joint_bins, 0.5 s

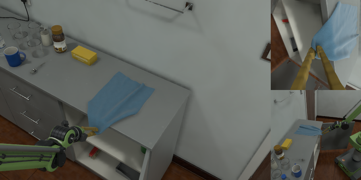R joints 36 8 147 -9 45 -77, 513 -378 778, 50 -51 -70, 50 -50 71, 2. Torso joints 25. Camera -288 -367 1893, 67 -18 -72, -22 -97 3

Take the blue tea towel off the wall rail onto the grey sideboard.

128 128 128 128 128 128 77 128
